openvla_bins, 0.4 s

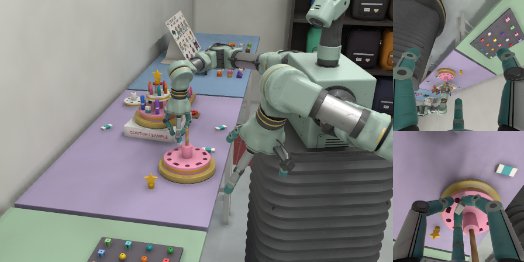R -72 9 1669, -6 89 45, 90 24 -35, 23, tips 0 -19 146, 17 8 146, -18 9 146. L 114 76 987, -20 66 73, -55 54 -64, 142, tips 0 82 147, 71 -41 147, -71 -41 147. Base. Camera 831, 1 -90 -43

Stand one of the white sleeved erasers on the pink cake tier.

181 142 101 130 20 102 36 128 128 128 128 128 128 128 128 128 128 128 128 128 128 128 255 128 128 128 128 128 128 128 128 128 128 128 128
